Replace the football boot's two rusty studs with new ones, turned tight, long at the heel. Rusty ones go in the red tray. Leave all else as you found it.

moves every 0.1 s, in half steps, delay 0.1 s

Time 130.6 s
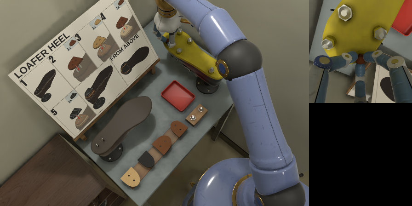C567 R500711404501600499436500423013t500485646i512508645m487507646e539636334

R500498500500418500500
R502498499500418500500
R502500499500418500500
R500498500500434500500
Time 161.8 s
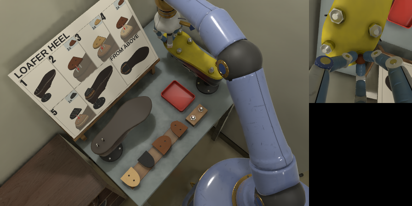C567 R500711404501600500425501434012t500486646i512507647m488507647e539635334

R500498500500418500500
R500498500501416502500
R500498500500418500500
R502500499498418501500
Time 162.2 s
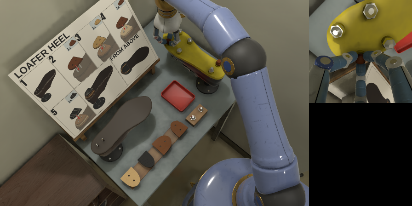C567 R500711404501600500482501402012t500486646i512507647m488508647e542636335

R502498499498432501500i490493494
R500498500500464500500
hold
hold
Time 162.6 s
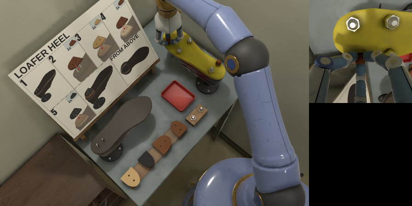C567 R500711404501600500513500401012t500486646i512507647m488507647e543636336

R500500500500500500500t500505498i492495496m508496497
Rt500506497i492494495m509495496
R500498500t500505498i492495496m508496497
Ri493495496m508496496
R500498500
R500496500
hold
R500500500
Rt500507497i491494495m509495495
hold
hold
hold
hold
Rt500505498i493495496m508497497
hold
hold
Ri493496496m508495495
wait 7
Rt500503499i495497498m505497498
Rt500501500i499499500m501499500
Rt500499500i501500500m499500500
Rt500499500i501501500m499501500
Rt500498499i502501499m498501499
Rt500497499i502501499m498501499
Rt500495500i504502500m496502500
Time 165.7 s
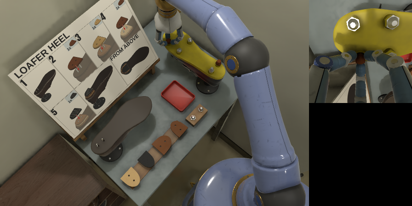C567 R500711404501600500513500401016t500484647i514508647m486508647e543636336

Ri504502500m496502500
hold
hold
hold
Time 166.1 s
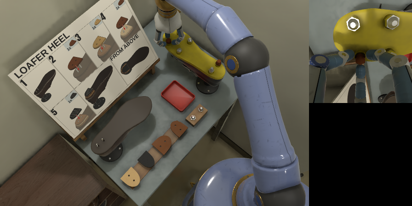C567 R500711404501600500513500401026t500479647i518511646m482511647e543636336

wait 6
R500500500500508500500
R500500500500530500500
R500500500500552500500
R500500500500564500500
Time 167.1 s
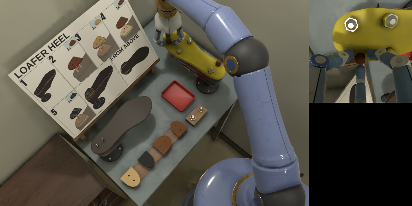C567 R500711404501600500499500400026t500479647i518510646m482511647e542636335

R500500500502566499500
R499498498502564499500
R500498500500564500500
R500500500500564500500
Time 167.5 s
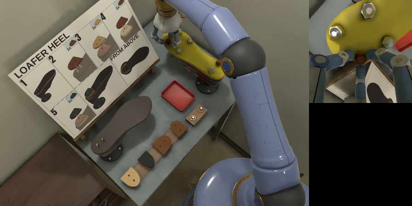C567 R500711404501600500454501411026t500479647i518510646m482511647e540636334

R500500500500562500500
R500500500502562499500
R500500500502564499500
R498500501500564500500
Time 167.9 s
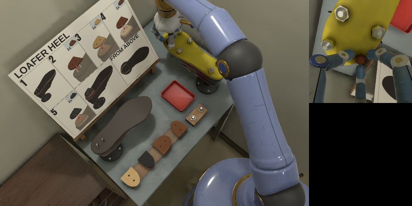C567 R501711405502600500419502441026t500479647i518510646m482511647e538636333

R498498501500564500500
R500498500500564500500
R499500498500564500500
R502500499502564499500
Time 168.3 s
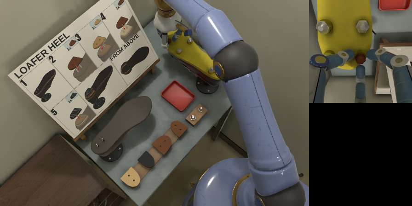C567 R500711405502600500402501478026t500479647i518510646m482511647e536636333

R502500499502562499500
R500500500501562502500
R500500500501564502500
R502500499500564500500
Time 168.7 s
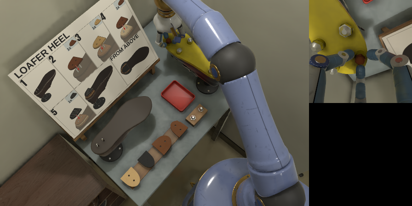C567 R501711405501600500403501524026t500479647i518510646m482511647e535636332

R500498500500564500500
R500498500500564500500
R502500499502564499500
R499500498502564499500
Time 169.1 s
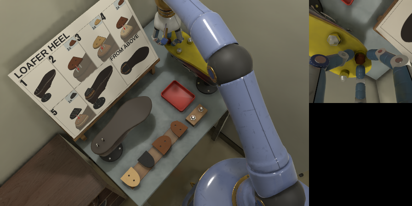C567 R501711405501600499424501565026t500479647i518510646m482511647e533636331

R500498500500562500500
R501500502500564500500
R500500500500564500500
R500500500502556499500
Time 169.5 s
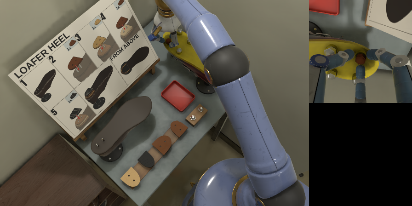C567 R501711404501600499467501594026t500479647i518510646m482511647e531636330

R503500501500534500500
hold
hold
hold
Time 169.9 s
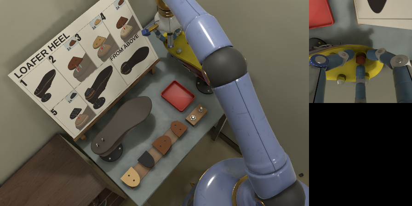C567 R501711404501600499488501599026t500479647i518510646m482511647e530636330

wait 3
Rt500504500i497498500m503498500
Rt500505500i496498500m504497500
Rt500506500i496498500
Rt500506500i496498500m505497500
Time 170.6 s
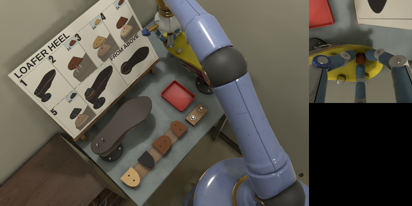C567 R501711404501600499487501599018t500483647i515509646m485508647e530636330

Rt500505500i496498500m505498500
Rt500501500i496497500m505498500
Rt500503499i498498499m503499499
Rt500506497i494496496m506496496
Rt500510496i490494494m510494494
Rt500509495
hold
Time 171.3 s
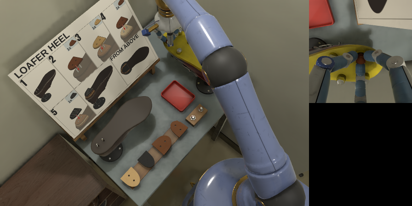C567 R501711404501600499487501599012t500487647i513508646m488507647e530636330

hold
Rt500508496
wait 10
R500498500500490500500
R500498500500460500500
R500498500500432500500
R500498500500420500500
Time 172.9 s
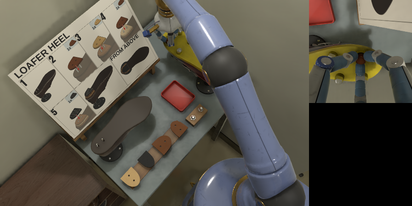C567 R501711404501600499469501595012t500486647i513508646m488507647e531636330

R498498501500418500500
R498500501498418501500
R500500500498418501500
R500500500500416500500
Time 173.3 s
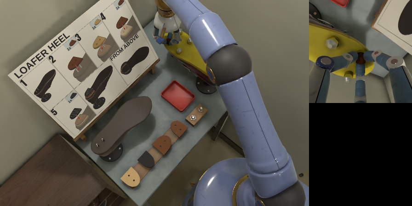C567 R501711405501600500421501561012t500486647i513507646m488507647e534636332

R500500500500418500500
R500498500499418498500
R500498500497418499500
R500500500498418501500
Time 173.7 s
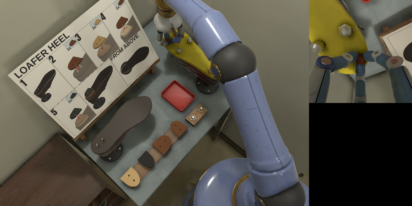C567 R501711405502600500401502513012t500486647i513507646m488507647e535636332

R500500500498418501500
R500500500500418500500
R497500499500418500500
R499500498500418500500
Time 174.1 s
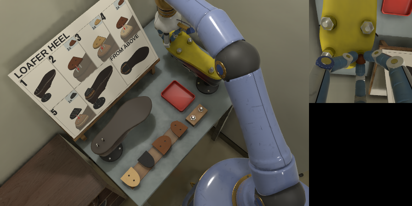C567 R500711405501600500414501448012t500486647i513507646m488507647e538636334

R500498500500418500500
R500498500498416501500
R500500500498418501500
R500500500500418500500
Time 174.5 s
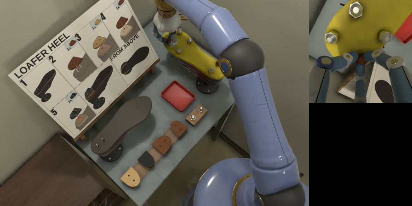C567 R500711405501600500458500409012t500486647i513507646m488507647e541636335

R499500498500418500500
R499498498500426500500
R500500500500456500500
hold
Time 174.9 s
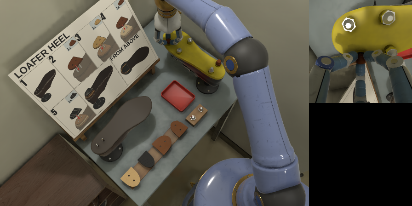C567 R500711404501600500511500401012t500486647i513507646m488507647e543636336

hold
R500500500500500500500
hold
R500498500
hold
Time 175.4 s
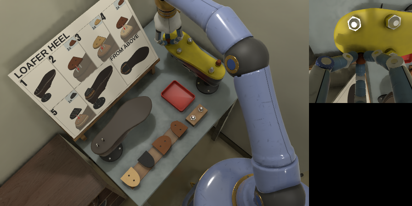C567 R500711404501600501514500401012t500486647i513507646m488507647e543637336

hold
R500498500
R502496499
hold
R499496498
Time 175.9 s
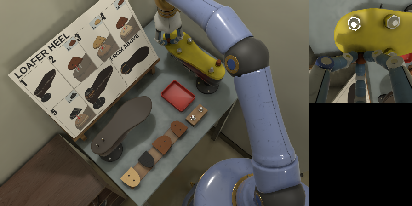C567 R500710404501600501514500401012t500486647i513507646m488507647e543636336

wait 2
R500498500
hold
R500498500
hold
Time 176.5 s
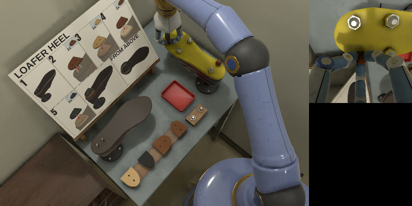C567 R500710404501600501514500401012t500486647i513507646m488507647e543636336

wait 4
R500490500t500512494i487492492m513493492
R500480500t500522487i475485481m525486481
R500472500t500532478i464479467m536479466
R502470499500502500500t500533476i463478464m537479463
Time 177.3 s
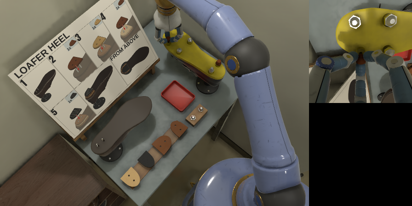C567 R500706404501600501514501401010t500488646i512507646m489507646e543635335

R502466496500510500500
R504464491500520500500m537478464
R506466480500528500500i463478464
R508474471500534500500
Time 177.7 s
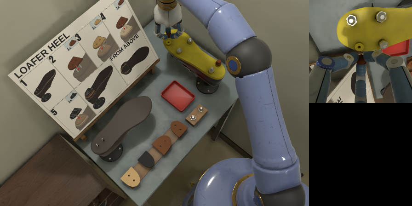C567 R501700403501600501504501400010t500488646i512507646m489507645e543633334

R509482462498536501500
R511490456498534501500
R511496453500534500500
R512498451499536498500
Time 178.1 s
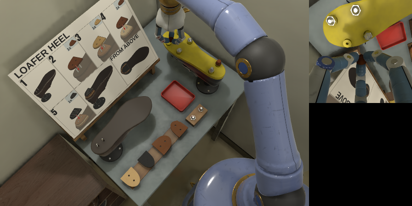C567 R503697395500600501479501402010t500488646i512507646m489507645e546625327

R510500447497536499500
R512500446498534501500
R513498445500534500500
R514498442500536500500
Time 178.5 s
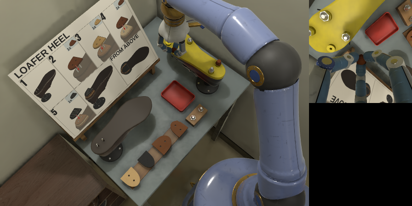C567 R505697384500600501455501411010t500488646i512507646m489507645e548616319

R512498443498534501500
R515500444498534501500
R515506444497536499500
R512516446499536498500
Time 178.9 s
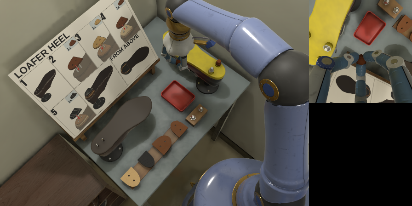C567 R508698371500600500431500428010t500488646i512507646m489507645e551608306

R509528453500534500500
R509538462500534500500
R508548474498534501500
R502552485498534501500
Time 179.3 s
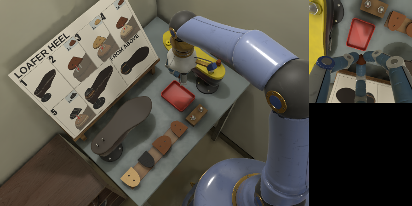C567 R510706363500600501415500447010t500488646i512507646m489507645e551606302

R500556493500536500500
R501554497500534500500
R500554500500524500500
R500552500500516500500
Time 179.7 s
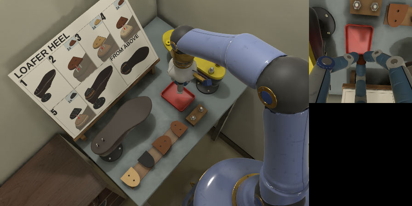C567 R510717362500600500405500468010t500488646i512507646m489507645e548608306

R500550500
R500548500
R500546500
R500542500
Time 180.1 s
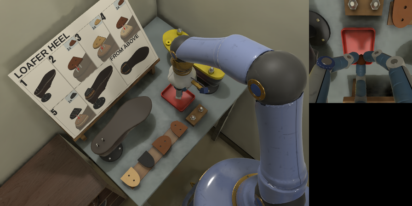C567 R510728362500600500404500471010t500488646i512507646m489507645e546612311

R500538500i462479464m536478465
R502536499
R502532499
R502528499
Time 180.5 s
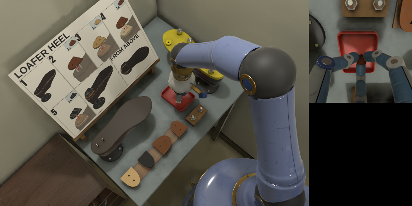C567 R511735362500600500404500471010t500488645i512508646m489507645e544615315

R500524500
R500522500
R500512500
hold
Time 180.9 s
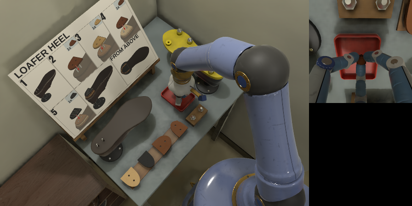C567 R510740362500600500404500471010t500488645i512508646m489507645e542617317

hold
R500500500
hold
R500504500
R501510502
R501512502
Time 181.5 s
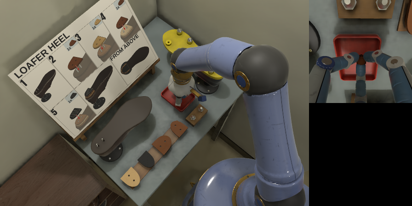C567 R511740362500600500404500471010t500488645i512508646m489507645e542617318

R500512500
R502510499
R502510499
R500508500
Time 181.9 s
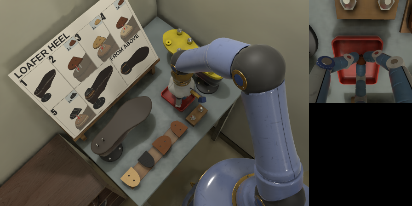C567 R511743362500600500404500471010t500489645i512508646m489507645e542618318

R500504500
hold
hold
hold
Rt500519489i476486483m523486484
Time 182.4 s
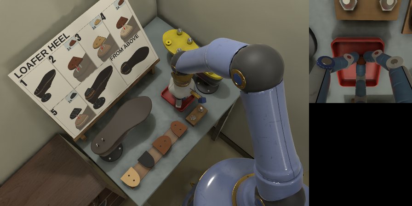C567 R511744362500600500404500471010t500488645i512508646m489507645e541619319

Rt500502499i497498499m503498499
Rt500499500i501500500m499500500
Rt500499500i501501500m499501500
Rt500499499i501501499m499501499
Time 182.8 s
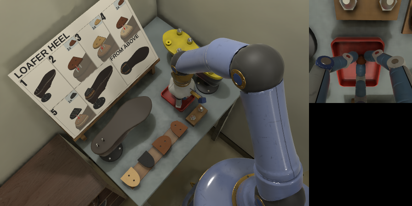C567 R511744362500600500404500471015t500486646i514509646m487508646e541619319

Rt500498499i501501499m499501499
Rt500494500i504502500m496502500
Rt500493500i505502500m495502500
Rt500495501i503501501
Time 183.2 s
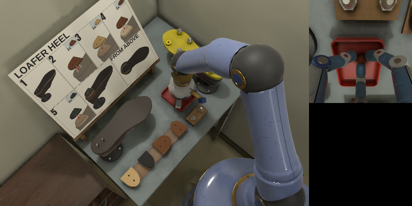C567 R511744362500600500404500471023t500481646i517510646m484510646e541619319

hold
Rm499500501
hold
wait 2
R500488500
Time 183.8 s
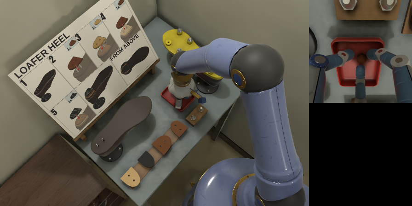C567 R511744362500600500404500471027t500479646i518511647m481511647e541619319

R500478500
R499468498
R501464497
R504462491
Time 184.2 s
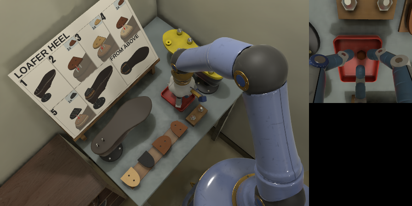C567 R511739362500600500404500471027t500479646i518511647m481511647e543616316

R509464480
R515474470
R518486461
R522492456
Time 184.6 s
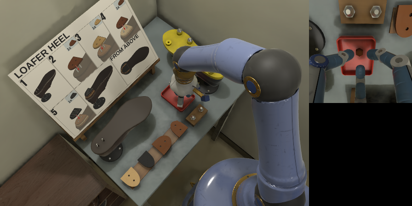C567 R512733358500600501404500471027t500479646i518511647m481511647e545612311

R523494453
R523496453
R522498456
R521504461
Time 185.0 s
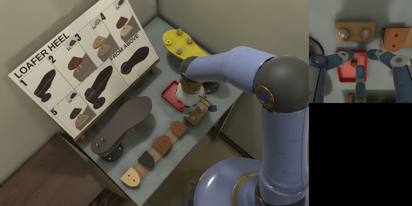C567 R518732347500600501404500471027t500479646i518511647m481511647e549607303

R516512469
R509520480
R504522491
R502516496
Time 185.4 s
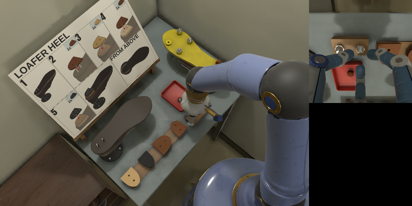C567 R520735342500600500404500471027t500479646i518511647m481511647e549606303

hold
hold
hold
R500502500
R503506501500502500500
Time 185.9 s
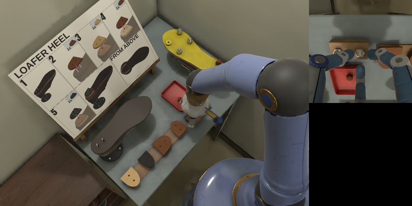C567 R521736341500600500404500471027t500479646i518511647m481511647e549607303

R504510502
R503510501
R500510500
R500512500
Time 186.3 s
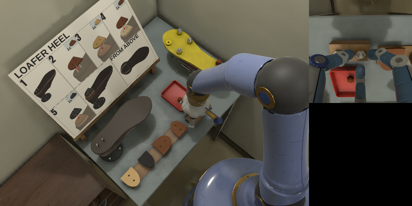C567 R521738342500600500404500472027t500479646i518511647m481511647e548607305

R500512500
R500510500
R502508499
R503506501
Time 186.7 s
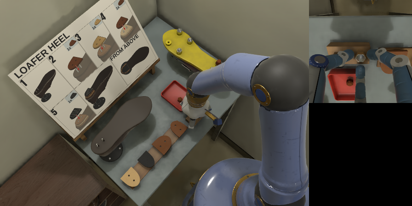C567 R521740342500600500404500472027t500479646i518511647m481511647e547609307

hold
R500502500
hold
R500500500
hold
hold
Rm499500500
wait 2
Rt500502500i498499500m502499500
Rt500505500i496498500m504498500
hold
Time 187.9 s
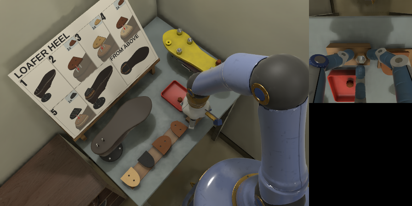C567 R521741342500600500404500472025t500480646i518510647m482510647e547609307

Rt500505500i496497500m505498500
Rt500503499i496498498m504498498
Rt500512494i484490491m516491491
R500500500t500522487i472484479m528484479
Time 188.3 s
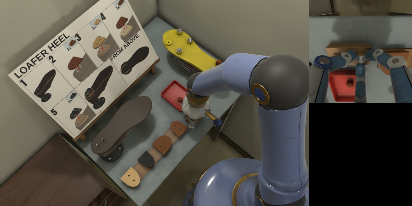C567 R521741342500600500404500472017t500484647i515508647m485509647e547609307

Rt500525484i469482475m531482475
Ri469483475
Rt500517489i474487480m526487480
Rt500518488i473487479m527486479
